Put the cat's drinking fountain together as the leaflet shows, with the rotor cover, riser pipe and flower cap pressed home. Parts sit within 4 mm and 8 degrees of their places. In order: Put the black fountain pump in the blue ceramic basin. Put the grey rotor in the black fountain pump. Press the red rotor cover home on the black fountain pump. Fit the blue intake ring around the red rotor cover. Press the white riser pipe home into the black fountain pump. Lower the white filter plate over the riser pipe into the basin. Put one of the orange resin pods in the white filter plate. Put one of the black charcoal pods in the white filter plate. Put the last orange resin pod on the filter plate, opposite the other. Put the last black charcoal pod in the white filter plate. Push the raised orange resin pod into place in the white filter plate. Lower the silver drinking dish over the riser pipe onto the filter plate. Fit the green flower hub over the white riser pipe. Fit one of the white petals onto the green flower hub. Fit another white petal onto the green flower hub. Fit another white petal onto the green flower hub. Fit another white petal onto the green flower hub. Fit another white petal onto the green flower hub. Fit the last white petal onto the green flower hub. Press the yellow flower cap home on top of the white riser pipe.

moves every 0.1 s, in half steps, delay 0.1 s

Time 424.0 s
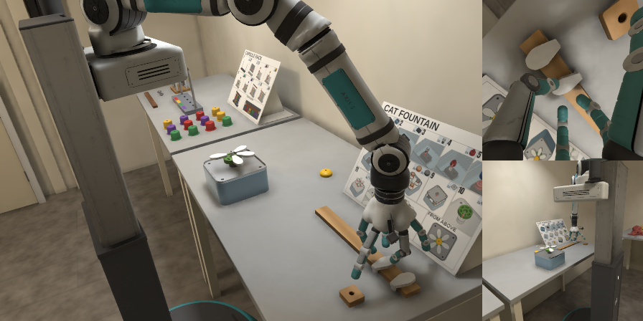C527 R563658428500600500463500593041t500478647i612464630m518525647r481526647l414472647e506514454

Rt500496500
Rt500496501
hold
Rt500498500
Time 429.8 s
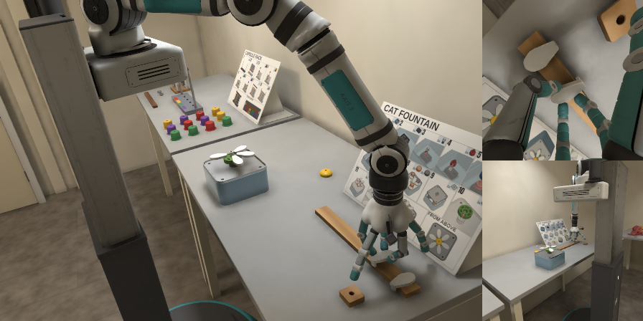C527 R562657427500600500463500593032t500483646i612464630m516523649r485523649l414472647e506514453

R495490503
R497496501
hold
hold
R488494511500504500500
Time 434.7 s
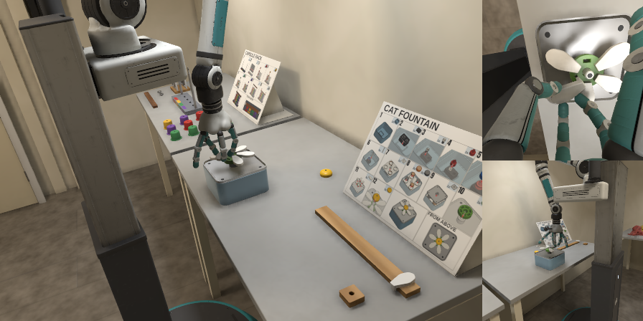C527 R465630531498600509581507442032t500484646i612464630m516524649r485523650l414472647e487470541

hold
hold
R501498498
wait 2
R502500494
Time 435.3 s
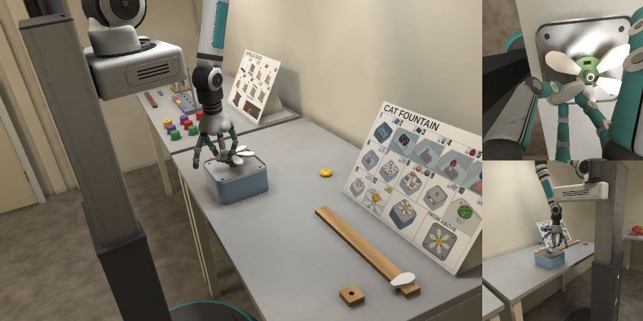C527 R465631531497600509581508441032t500484646i612464630m516524649r485523650l414472647e487471541

hold
hold
hold
R499500497501500498500
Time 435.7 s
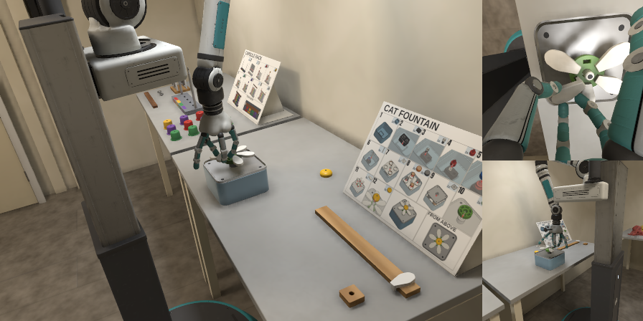C527 R466632530497600509581508441032t500484646i612464630m516524649r485523650l414472647e487471541

R499504496
R497506495
R499504496
R499502496
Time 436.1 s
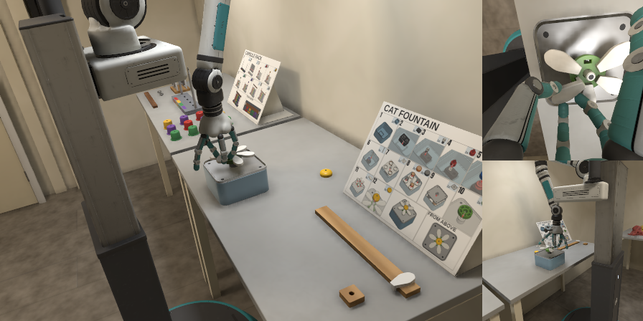C527 R465633530498600509581507441032t500484646i612464630m516524649r485523650l414472647e488472541

R499502496
hold
R497500495
hold
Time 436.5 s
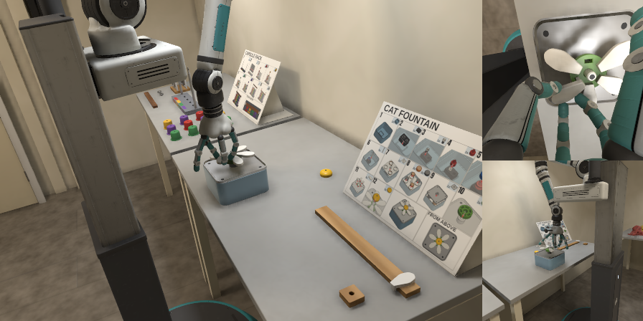C527 R466633530498600509581507441032t500484646i612464630m516524649r485523650l414472647e488473541

R499500496
hold
hold
R499500496
hold
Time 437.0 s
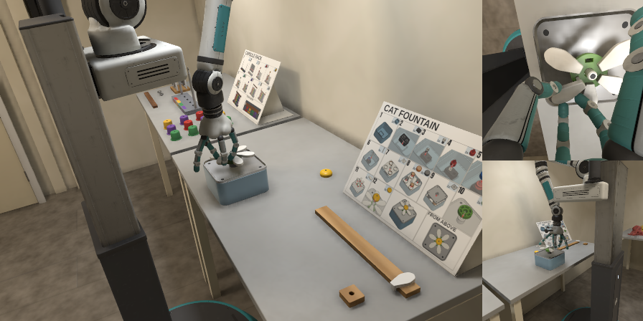C527 R465633530498600509581507441032t500484646i612464630m516524649r485523650l414472647e489474541

R501500498
hold
hold
hold
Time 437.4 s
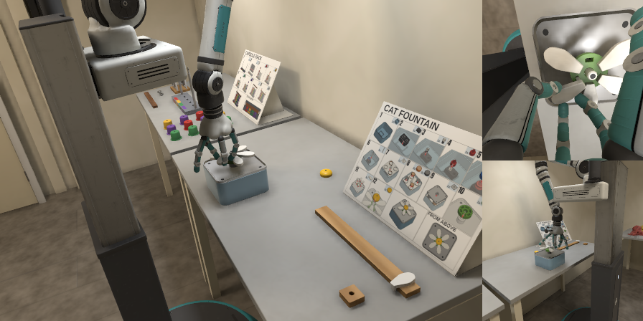C527 R466634529498600509581507441032t500484646i612464630m516524649r485523650l414472647e489474541

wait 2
R501498496500498500500
hold
R499500497499500497500
R498500499497500497500
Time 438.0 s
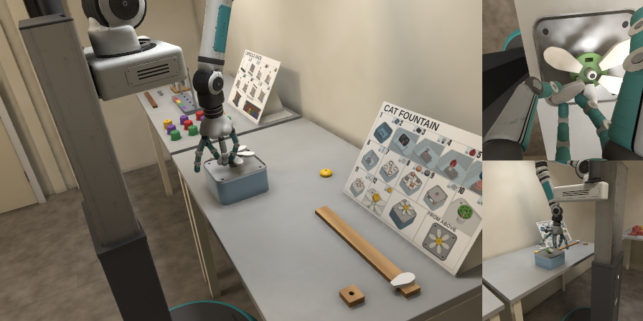C527 R466634529498600509581507442032t500484646i612464630m516524649r485523650l414472647e489473541

R498500499495500496500
R498500499496500494500
R496500499496498494500
hold
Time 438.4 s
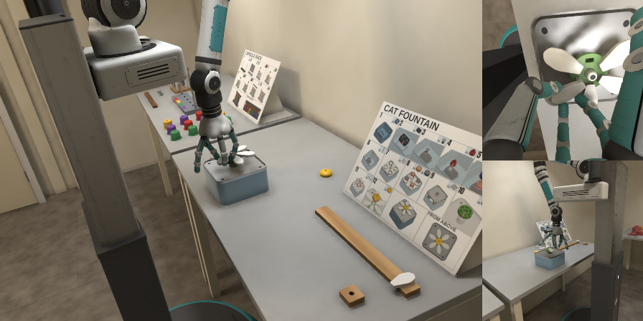C527 R466634530502600505582501442032t500484646i612464630m516524650r485523650l414472647e485474545

R499500497498500499500
hold
hold
R498500499497500497500
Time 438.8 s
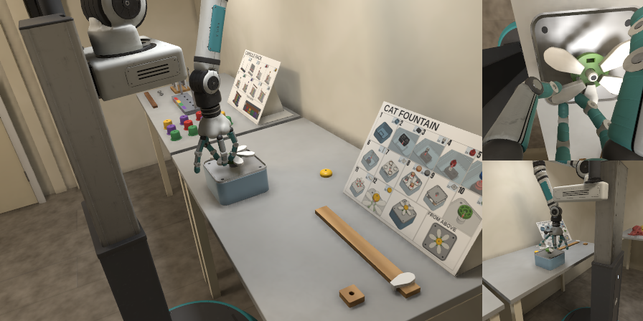C527 R466634530502600504582501442032t500484646i612464630m516524650r485523650l414472647e485474546

R497500501495502496500
R497500501495502496500
R498500499495502496500
R498500499493500496500
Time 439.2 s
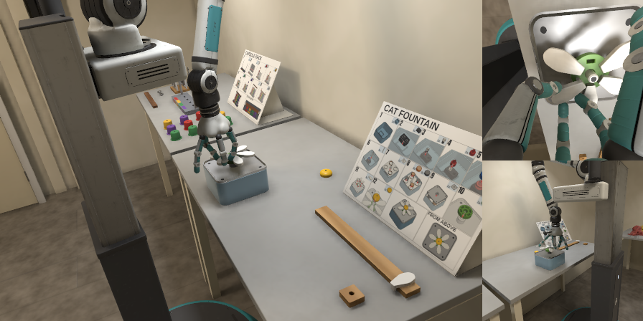C527 R465635530505600501581497441032t500484646i612464630m516524650r485523650l414472647e482474549

R498500499493500496500
R498502499495500496500
R498502499497500497500
R500500500497500497500
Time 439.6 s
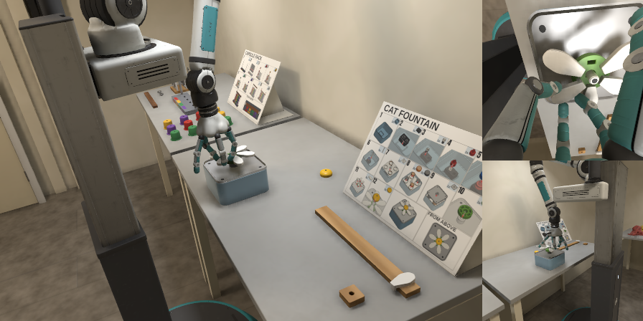C527 R465635531508600496581491442032t500484646i612464630m516524650r485523650l414472647e477475553

hold
R499500497498500499500
hold
hold
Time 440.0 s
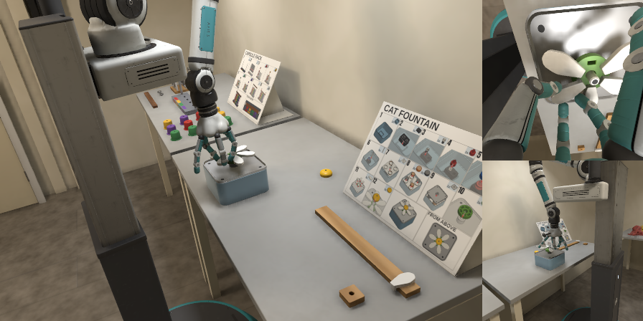C527 R465635531509599494581490442032t500484646i612464630m516524650r485523650l414472647e476475554

R499498497
hold
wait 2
R497498497
hold
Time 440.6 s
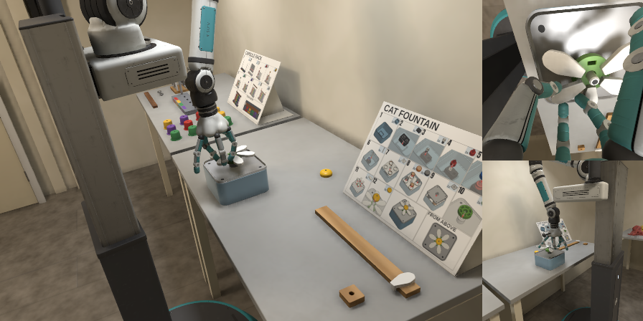C527 R465635531509599494580490442032t500484646i612464630m516524650r485523650l414472647e476475555

hold
hold
Rt500496500m503501500r498503500
Rm504500500r498502500
Rm505500500r498502500
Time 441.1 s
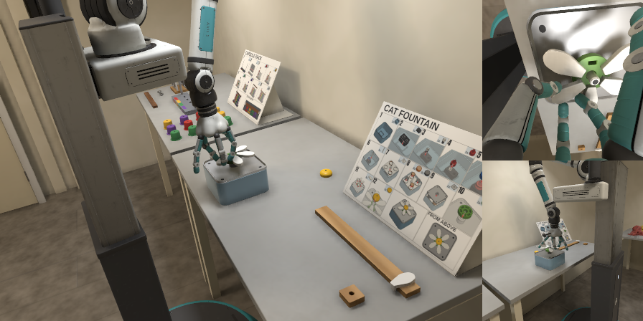C527 R465635531509599494580490442035t500483646i612464630m517524649r484524650l414472647e476475555

Rt500496500m503501500r499501500
Rt500496500m500502500
Rt500496500m498502499r501500500
Rt500498500m498501499
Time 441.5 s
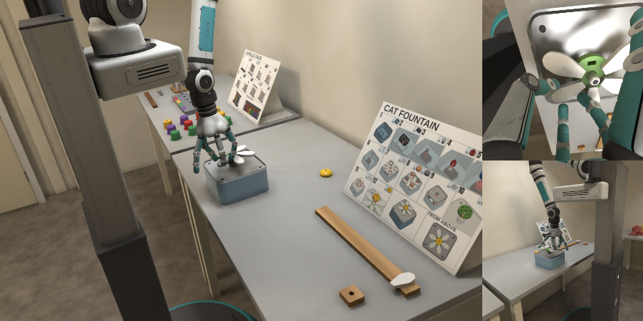C527 R465635531509599494580490442041t500478646i612464630m520525649r483526650l414472647e476475555

Rm499500499r500500499
Rm499499499r497501500
Rt500499501m499498499r497501500
Rr498502500
Rm499499499r498502500
Rm499499499
R499492496r498502500
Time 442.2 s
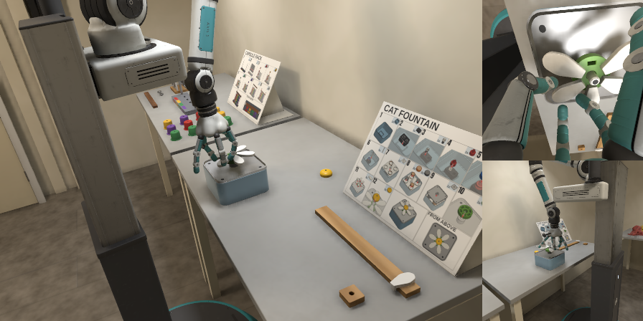C527 R465635531509599494580490442042t500475647i612464630m517524647r480527649l414472647e476475555

R502482494
R514470483503492503500r500501499
R528466471506480508500r500500499
R543474451503466509500
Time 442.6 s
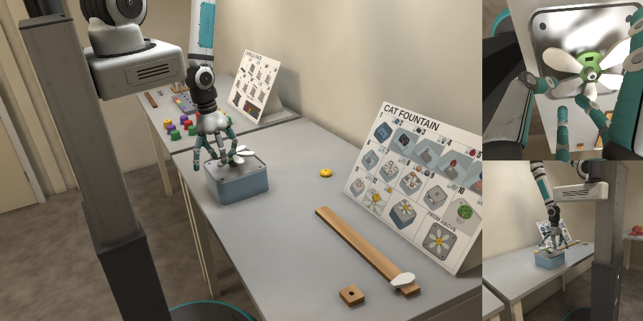C527 R466632529508600495582491444043t500475647i612464630m517523647r479529649l414472647e477471551

R556488438502454507500r501499499
R559496435502448507500
R560498437501446504500r501499499
R558498437501446503500r501499499
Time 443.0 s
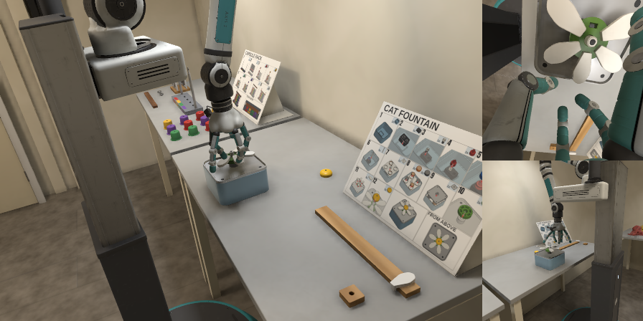C527 R479628516502600500597498477042t500475647i612464630m517523647r480528648l414472647e496465522

R559500435499446502500
R562502432499446502500
R561504429499446502500
R561504427498446499500
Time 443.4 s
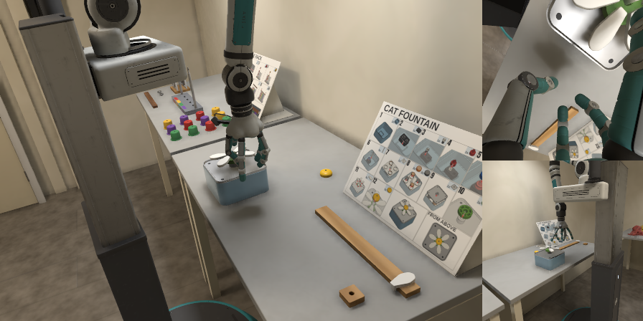C527 R492629502500600501598500518041t500475647i612464630m517523647r481527647l414472647e501465500

R561506427499446497500
R561506427498446499500
R561506427498446499500
R559506433500450500500
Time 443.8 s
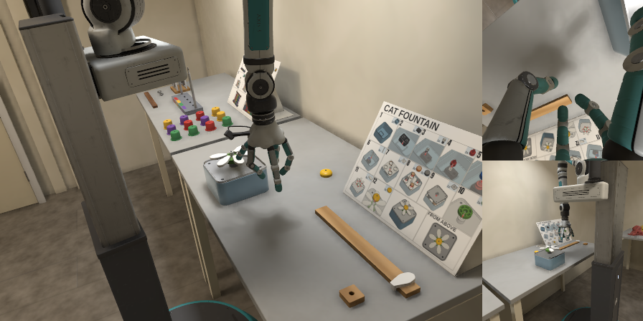C527 R506630485500600500583500556041t500475647i612464630m517523647r481527647l414472647e502466484

R554506436500452500500
R555504434501450498500
R561502429501448498500
R569510415501446498500
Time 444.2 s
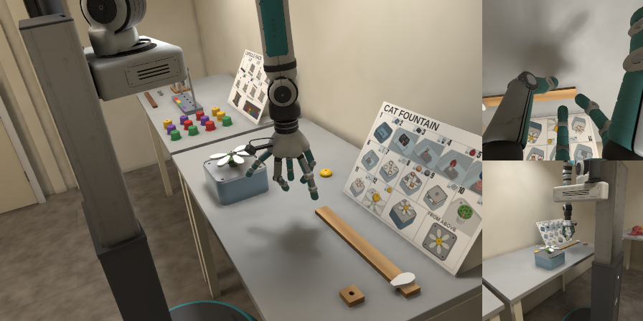C527 R519632471500600500556500583041t500475647i612464630m517523647r481527647l414472647e502469473

R578520401500446500500
R586528391498446499500
R591528388498446499500
R590530390498446499500
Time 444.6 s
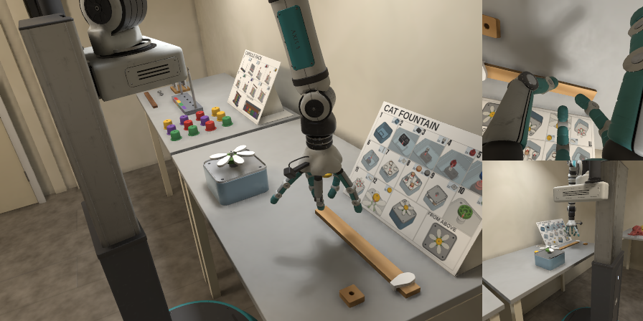C527 R534636452500600501524499597041t500475647i612464630m517523647r481527647l414472647e503477463

R590530390499446497500
R584530397499448497500
R578528403499454497500
R563530422499464497500
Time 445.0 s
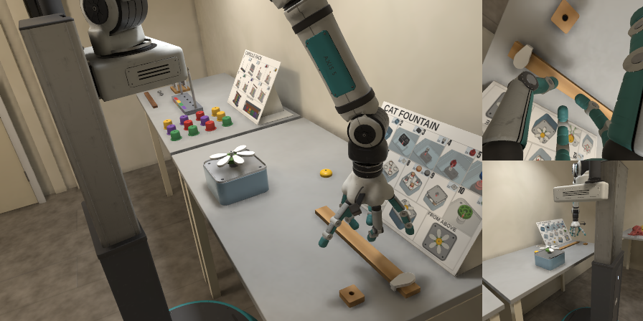C527 R556644425499600501479499598041t500475647i612464630m517523647r481527647l414472647e504500450

R550538443499476497500
R537542464498486499500
R526540479498494499500
R514532488499498497500
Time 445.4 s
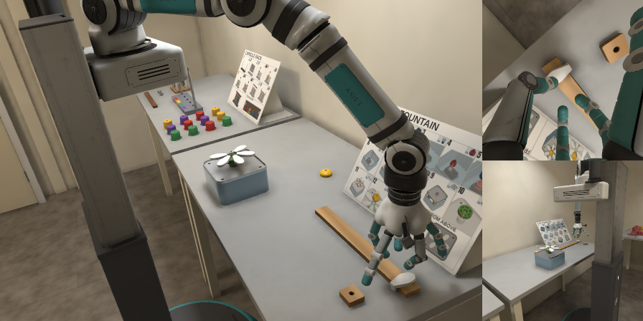C527 R566651414499600501464499593041t500475647i612464630m517523647r481527647l414472647e504516448

R506526496
R501516498
R497508501
hold
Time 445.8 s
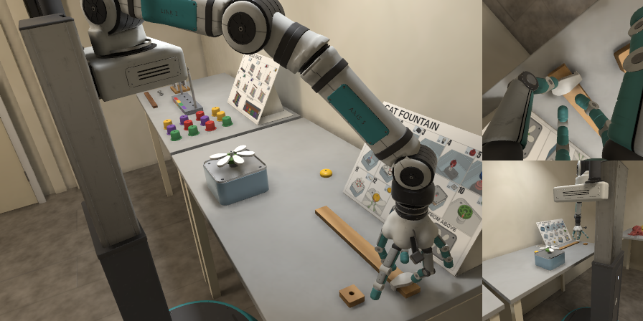C527 R568658412500600500463499593041t500475647i612464630m517523647r481527647l414472647e502526448

R497498501
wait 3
R499496504
hold
hold
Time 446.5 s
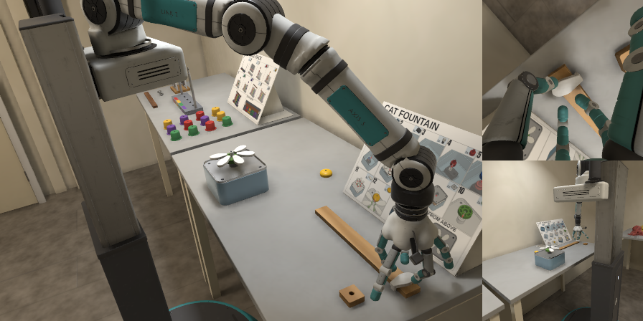C527 R569658413500600500463500593041t500475647i612464630m517523647r481527647l414472647e502526449

R497498501
R496506501
R496514501
R496516501
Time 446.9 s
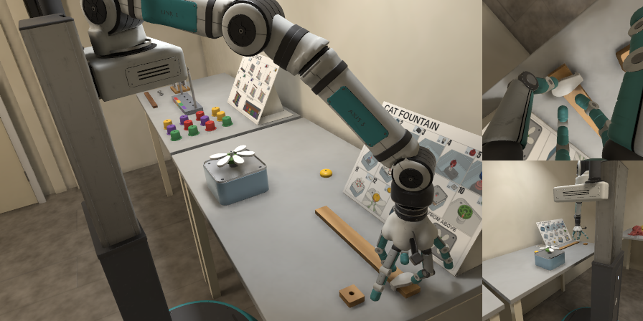C527 R568659413500600500463500593041t500475647i612464630m517523647r481527647l414472647e502527449

R497514501
R497512501
R497508501
R497502501
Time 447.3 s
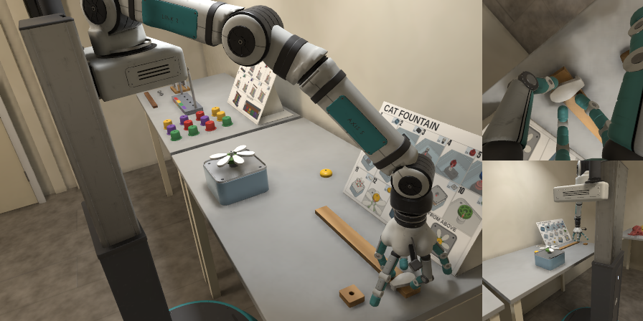C527 R568662413500600500463500593041t500475647i612464630m517523647r481527647l414472647e501531449

R497500501
R497500501
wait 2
Rt500500499
hold
R495498503
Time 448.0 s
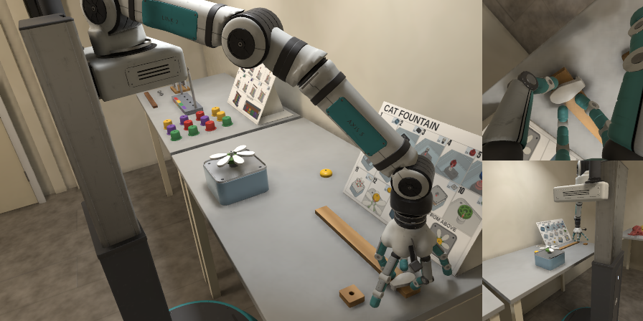C527 R568663413500600500463500593041t500476646i612464630m517523647r481527647l414472647e501533449

Rr500499500
Rt500500501r499499500
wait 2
Rm498497501r502497501
Rt500505501
Rr503498501
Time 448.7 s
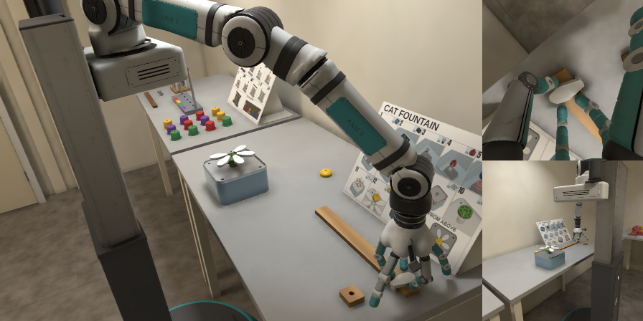C527 R568663413500600500463500593039t500476647i612464630m516522647r481525647l414472647e501532449

R498500499m498497500r504498500
Rr504499501
Rr503498501
Rm498497501r502496500
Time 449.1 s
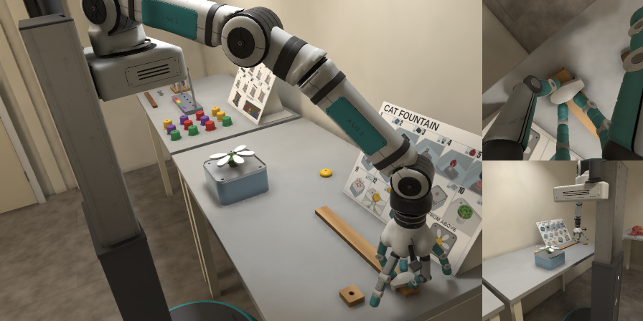C527 R568663413500600500463500593033t500480648i612464630m515521648r485523648l414472647e501532449

Rm498497500r502495499
Rm497497500r501493498
Rt500502499r502492497
Rr502492497
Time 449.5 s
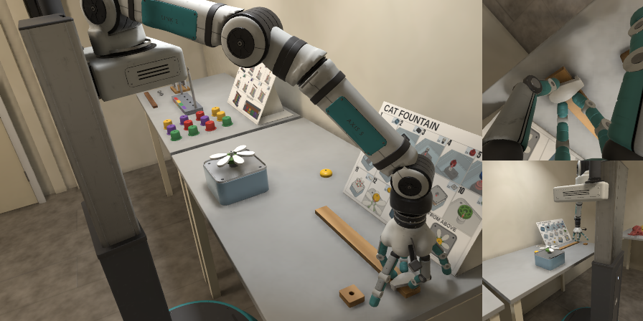C527 R568663413500600501463499593030t500479649i612464630m513520649r485519648l414472647e501532449

Rm500498500r504493497
Rr504495498
R497504501r505496498
R497506501r506497498
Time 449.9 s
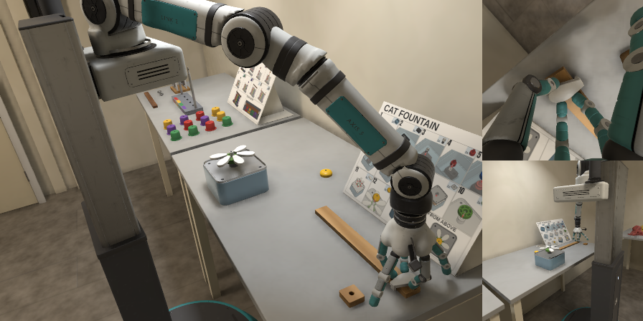C527 R568663413500600500463499593029t500478649i612464630m513519649r486518648l414472647e501532449

Rr507497498
R498506499m501499500
R498502499r503495498
R498498499
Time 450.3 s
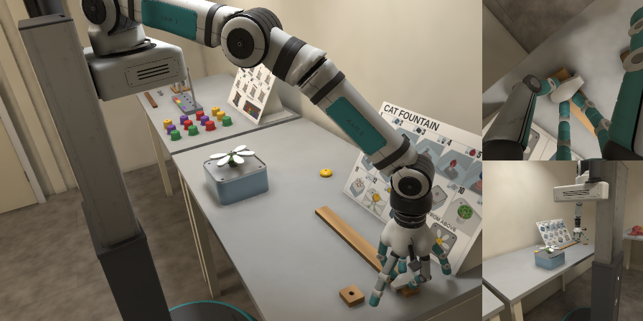C527 R568663413499600500463499593029t500478649i612464630m513519649r490520648l414472647e501533449

R498492499r497497499
R497484501r497497499
R496478501r497497499
R495474503r498495499
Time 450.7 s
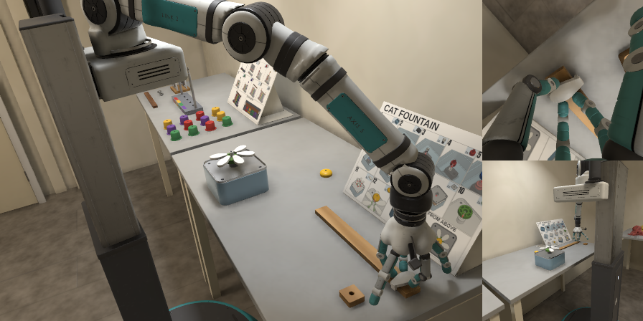C527 R568660413500600500463500593030t500478649i612464630m514519649r486519648l414472647e502528449

R492474504r500494498
R490474505m499499500r502494498
R492482504
hold
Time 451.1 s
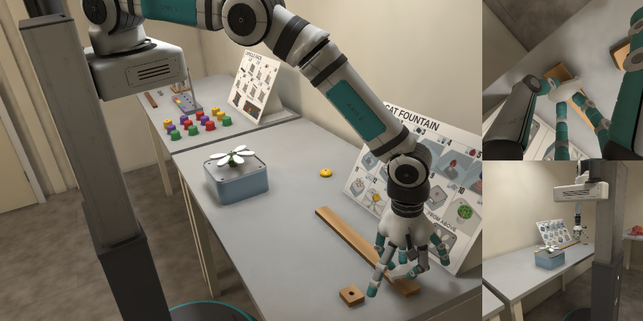C527 R567656414500600500463500593030t500478649i612464630m514519649r485517648l414472647e503522448

hold
hold
R486494518500496500500
R469488538500494500500
R453482561500490500500
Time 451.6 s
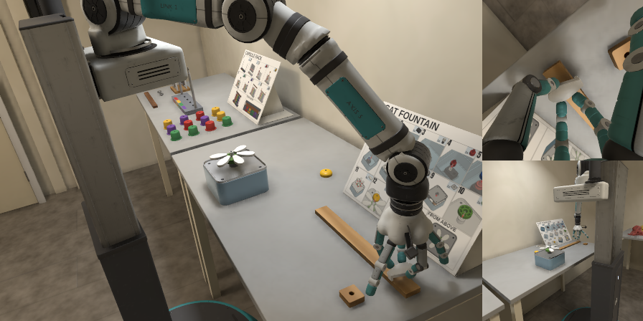C527 R565655416500600500461500592030t500478649i612464630m514519649r485517648l414472647e504515449

R441480578500486500500
R439478585500484500500
R440478588500484500500
R439480590500484500500
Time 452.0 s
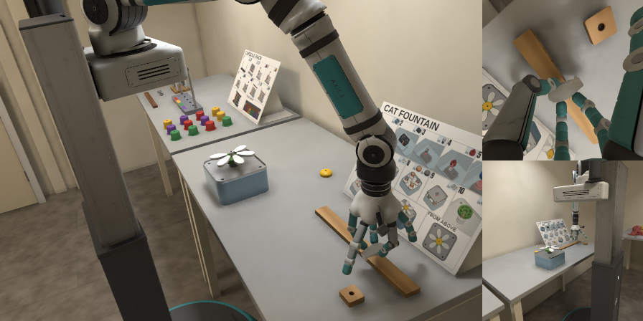C527 R553651433500600500452500588030t500478649i612464630m514519649r485517648l414472647e506498455

R441480590502484501500
R441480590502484501500
R441482592501484503500
R441482592499484502500
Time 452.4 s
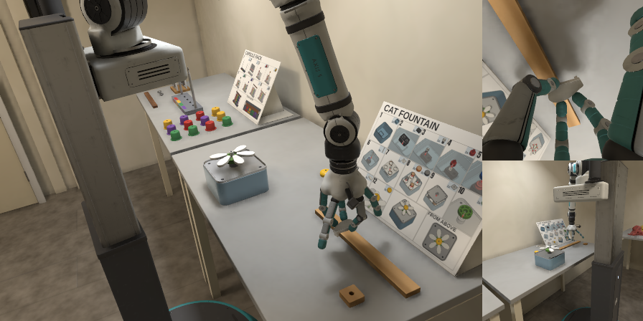C527 R542648450501600500443500582030t500478649i612464630m514519649r485517648l414472647e507490462

R443482591500484500500
R443482591502484501500
R444480589502482501500
R446474588500478500500
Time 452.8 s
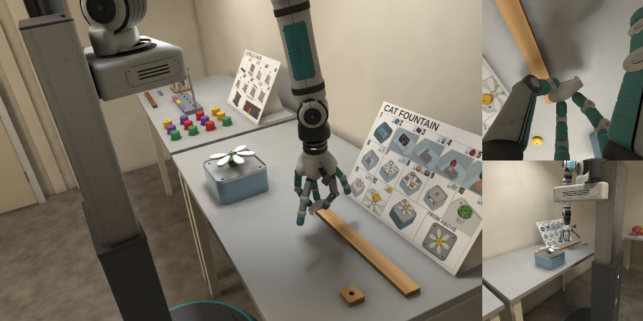C527 R530644470500600500433500575030t500478649i612464630m514519649r485517648l414472647e508482475

R448468588500476500500
R450466589500476500500
R450464589500476500500
R450464589500476500500
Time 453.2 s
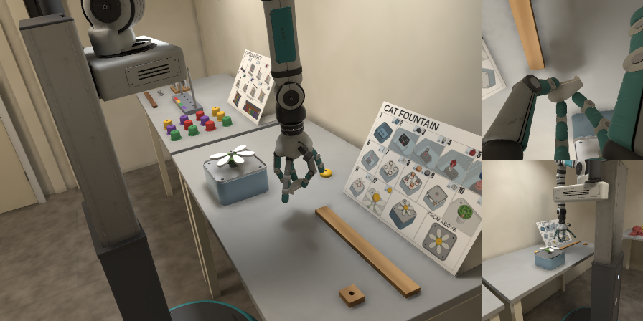C527 R518637492500600500420500560030t500478649i612464630m514519649r485517648l414472647e506472494

R450464589499476502500
R450464589500476500500
R450466589500474500500
R448476588501470498500
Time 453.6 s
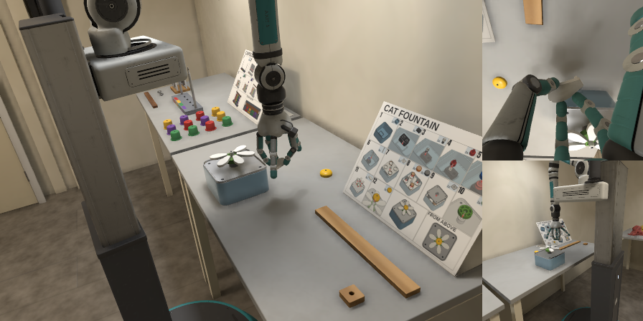C527 R507629512500600500410500544030t500478649i612464630m514519649r485517648l414472647e498464513

R446486590501468496500
R445490592499468496500
R448492590499468496500
R448494576502466494500
